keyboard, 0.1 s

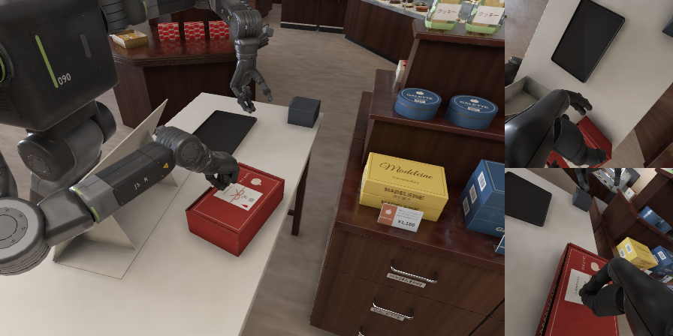R -82 545 613, 0 100 7, 73 -5 69, 0, tips 15 44 123, 23 49 125, 6 47 123, -10 42 57, -22 41 52. L 24 434 866, 48 75 -45, 61 -66 -44, 70, tips 15 -5 125, 24 -90 126, 6 -89 125, -10 -40 66, -21 -39 59. Base. Camera 1470, 0 62 78, 100 -1 0

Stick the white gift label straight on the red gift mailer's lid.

R> a7 r11 s12 z56 thumb 0 -14 0 index 0 12 -1 middle 0 13 0 ring 0 -1 2 little 0 0 2
